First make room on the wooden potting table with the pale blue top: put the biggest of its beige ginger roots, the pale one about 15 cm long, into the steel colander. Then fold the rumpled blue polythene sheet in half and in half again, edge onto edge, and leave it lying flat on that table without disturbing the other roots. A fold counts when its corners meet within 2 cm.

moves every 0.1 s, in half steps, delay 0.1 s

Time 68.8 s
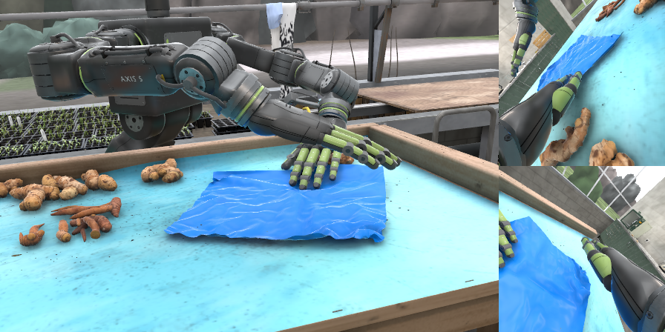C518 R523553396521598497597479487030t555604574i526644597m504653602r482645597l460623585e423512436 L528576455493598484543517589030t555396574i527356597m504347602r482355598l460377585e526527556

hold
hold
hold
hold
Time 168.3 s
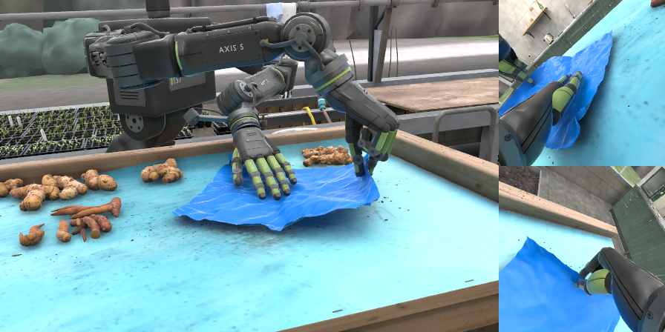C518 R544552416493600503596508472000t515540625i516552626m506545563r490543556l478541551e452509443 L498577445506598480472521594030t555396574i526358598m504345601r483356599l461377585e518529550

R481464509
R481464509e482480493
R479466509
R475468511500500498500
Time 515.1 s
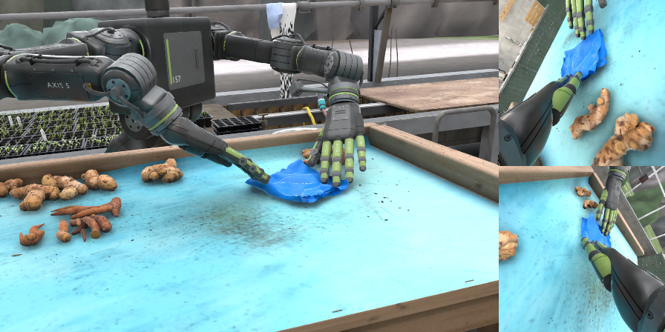C518 R479566423502599485593503537029t556604574i527642599m505654602r483642601l460623585e386512442 L541571458512599497533499594030t555396575i527356597m504347602r482355598l460377585e526519554

R490512497498502500500r500502497
R492512498498502500500
R492514498
R494514498r500503497
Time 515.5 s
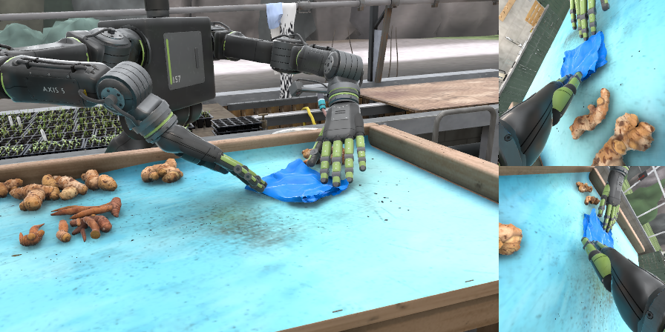C518 R478569422503599485593503536029t556604574i527642599m505654601r483641602l460623585e384511442 L541571458512599497533499594030t555396575i527356597m504347602r482355598l460377585e526519554

R498514500 L500506506
R500510502 Lm501508508
Rr500502497
Rr500502497
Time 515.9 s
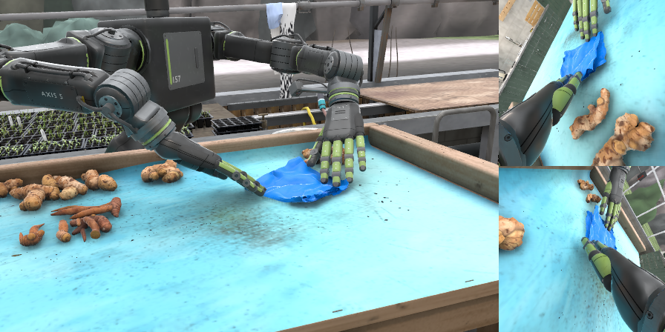C518 R477571422503599485593502536030t556604574i527643597m505655600r483644599l460623585e384511443 L541571458512599497533499594030t555396575i527356597m504347602r482355598l460377585e526519554

hold
R498500502r499502497
R498492502
R500482502
R502468500500500502500r500502497 L500498506
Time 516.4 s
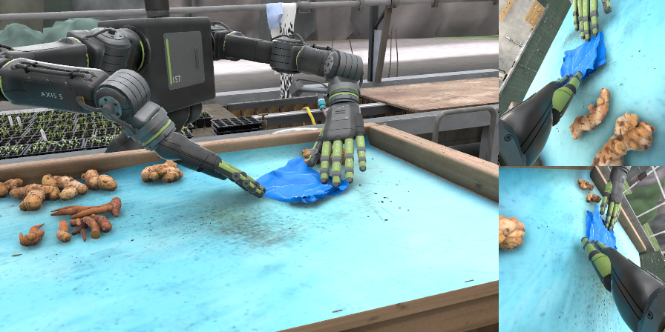C518 R477571422503599485593503536029t556604574i526643598m505654601r483642601l460623585e384511443 L541571458512599497533499594030t555396575i527356597m504347602r482355598l460377585e526519554

R504456496502498502500 L500488506
R509450485502494502500 L500476506504498498500
R514452475504490502500r500503497 L500468508500494500500
R513462477504490500500 L501464510492486502500m500499499
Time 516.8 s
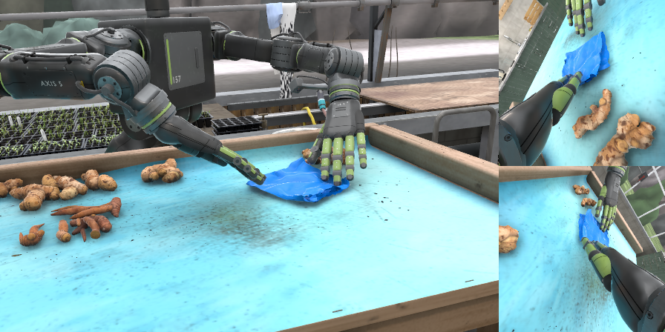C518 R478563420502599486593504538029t556604574i527641599m505654602r483642602l460623585e386511442 L541569459512599498533498594027t555396575i527356597m505353608r482355598l460377585e526517554

R509474485502492500500 L507468512486478503500m499494494
R502486492r500502497 L511482515484474505500m499493493e537492544
R500494500500498502500r500502497 L515496517484472507500
L513502515488478505500
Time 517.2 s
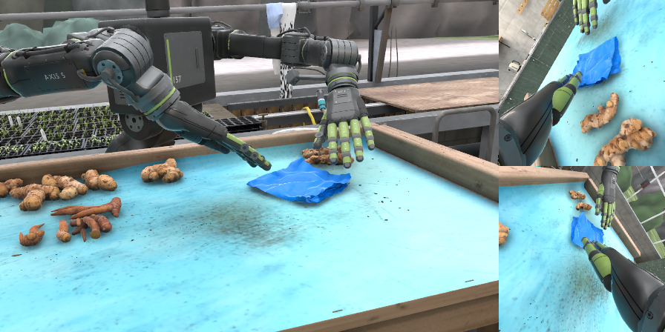C518 R480558415502599488590503543029t556604574i527641599m505654602r483644599l460623585e391513440 L543563460511599492519506598029t555396575i527356597m504348604r482355598l460377585e534515563

R500498502500500500500r500502497 L509504511492484504500
L506502506494490502500
hold
Rr499502497 L500498502500500500500
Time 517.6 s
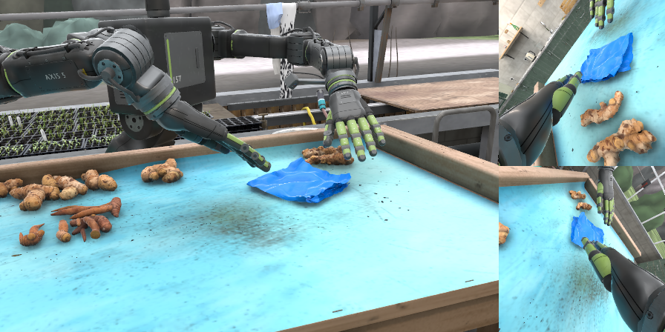C518 R480558415502599488590504543029t556604574i527641599m505654602r483642601l460623585e391513440 L545564462510599486506514599030t555396575i527356597m504347602r482355598l460377585e538515568

hold
hold
Rr500503497 L504500500496504502500
L510502497490508501500
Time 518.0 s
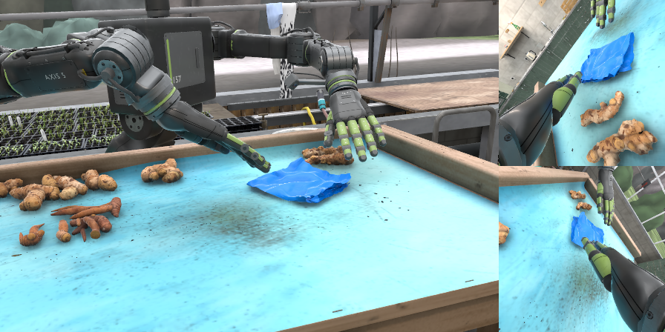C518 R480558415502599488590504543029t556604574i527641599m505654602r483642602l460623585e391513440 L545564462510599486505514599030t555396575i527356597m504347602r482355598l460377585e538515568

L518506493482512503500
Rr500502497 L527508488476514505500
Rr500502497 L531510486474516506500
L529510486474516506500
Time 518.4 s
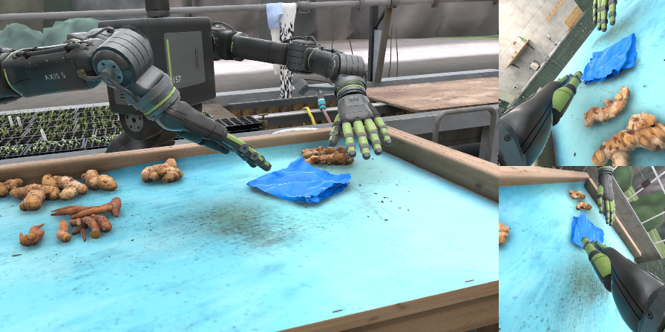C518 R480558415502599488590504543029t556604574i527641599m505654602r483644599l460623585e391513440 L549566459506596473513526596030t555396575i527356597m504347602r482355598l460377585e537522569

Rr500502497 L521510489478512505500
L512506495486508501500
L506500498492504500500e491502487
Rr500502497 L502498502
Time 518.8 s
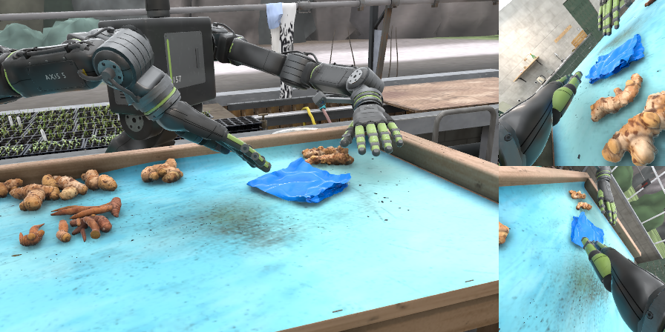C518 R480558415502599488590504543029t556604574i527641599m505654602r483642601l460623585e391513440 L554568455499591459520541589030t555396575i527356597m504347602r482355598l460377585e533531566

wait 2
Rr499502497
hold
L498496504
Rr500503497
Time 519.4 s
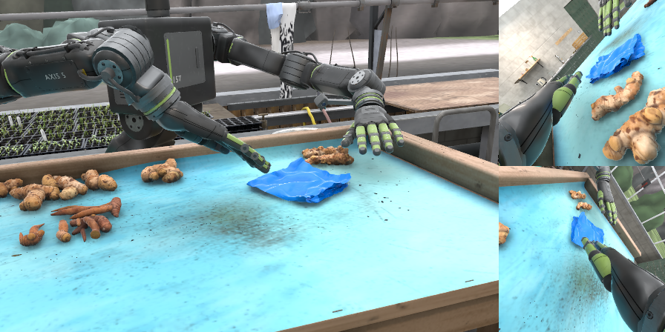C518 R480558415502599488590504543029t556604574i527641599m505654602r483641602l460623585e391513440 L554568455499590457521542588030t555396575i527356597m504347602r482355598l460377585e533530566

hold
hold
R506498498r500502497
R515502491r500502497
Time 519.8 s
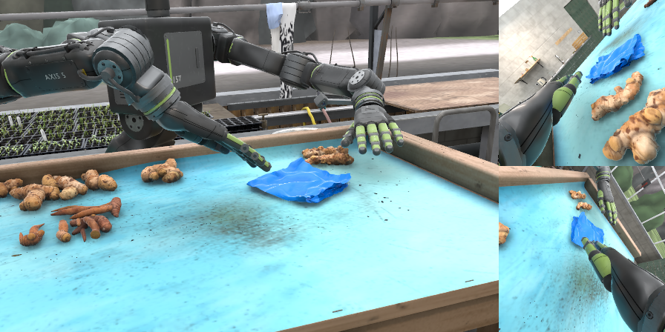C518 R480558415502599488590504543029t556604574i527641599m505654602r483644600l460623585e391513440 L554568455499590457521542588030t555396575i527356597m504347602r482355598l460377585e533530566

R529508480500502500500
R540512472r500502497
R540516472500502500500
R533518476
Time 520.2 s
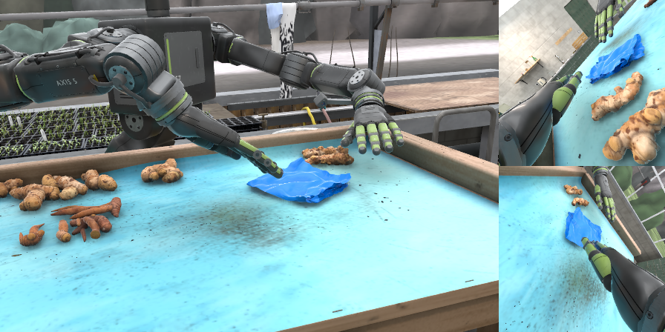C518 R486560411501599488590504543029t556604574i527641599m505654602r483642601l460623585e398516438 L554568455499590457521542588030t555396575i527356597m504347602r482355598l460377585e533530566

R523522485r500502497
R514524493
R508522498
R506516502r499503497 L498496504
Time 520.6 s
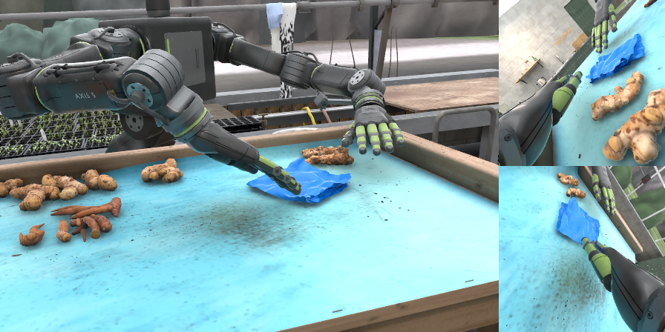C518 R492565407501599488591504542029t556604574i527641599m505654602r483641602l460623585e405519437 L554568455499590457521542588030t555396575i527356597m504347602r482355598l460377585e534530566

R506510506
R506508508
R507506510r500502497
R507506510r500502497
